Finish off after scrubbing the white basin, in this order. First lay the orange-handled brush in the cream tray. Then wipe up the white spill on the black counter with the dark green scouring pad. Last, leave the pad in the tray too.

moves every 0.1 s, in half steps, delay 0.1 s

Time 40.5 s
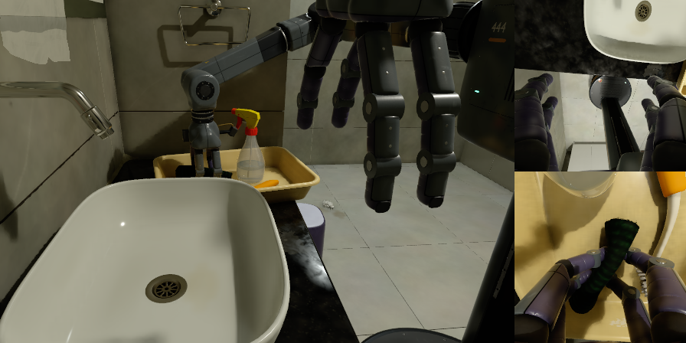C523 R464605480501600506532506405000t522508671i522527673m478496672r478478674e550498524 L524527331499600507480493598151t522588676i522412676m478412676r478588676e603497266

hold
Rt500506495i500480493m500480487r500524490
Rt500478505i500499500m500511501r500501499
Rt500448507i500523503m500546506r500474503
Rt500444505i500534503m500555505r500464502
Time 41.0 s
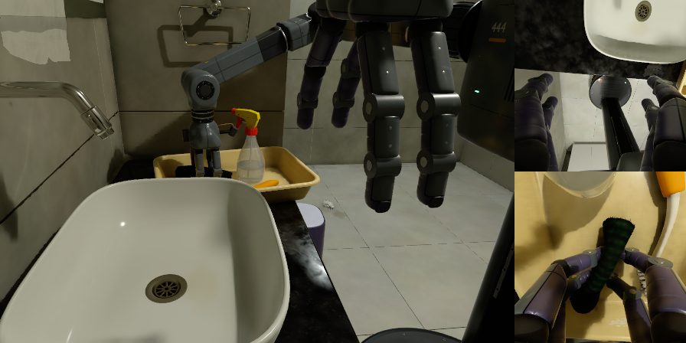C523 R464605480501600506532505405024t522485676i522529674m478508674r478474674e550498524 L524527331499600507480493598151t522588676i522412676m478412676r478588676e603497266

Rt500460501i500531502m500547502r500465501
Rt500479498i500516500m500529498r500482499
Rm500518497r500494499
Ri500501500m500508499r500499500
R500492498m500504499
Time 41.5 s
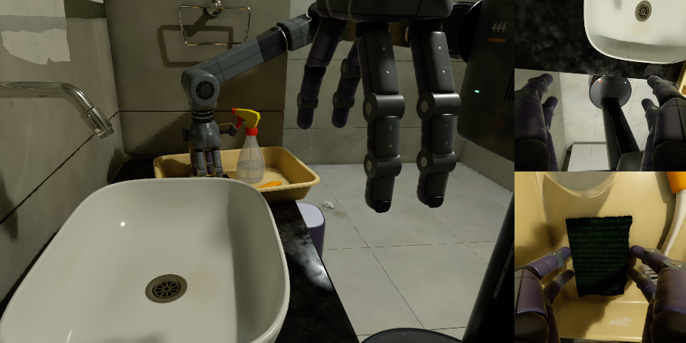C523 R464605480501600506532505405098t522442676i522559676m478560676r478441676e550498524 L524527331499600507480493598151t522588676i522412676m478412676r478588676e603497266

R502476498
R501454496m500499500
R499434494500502500500
R498418484502504500500
R495406470504504499500m500499500
